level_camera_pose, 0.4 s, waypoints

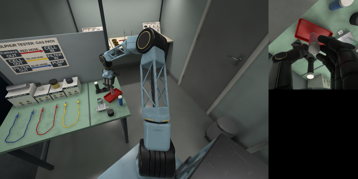R -224 691 804, 0 100 0, -35 0 -94, 31, tips 0 -25 175, 30 20 177, 0 29 179, -30 21 177. Camera 1661, 0 69 73, 100 0 0
R444673451500600500465500406031t500500500i500500500m500500500r500500500

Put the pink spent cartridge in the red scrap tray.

R444681451500600500465500406016t500507498m500489497
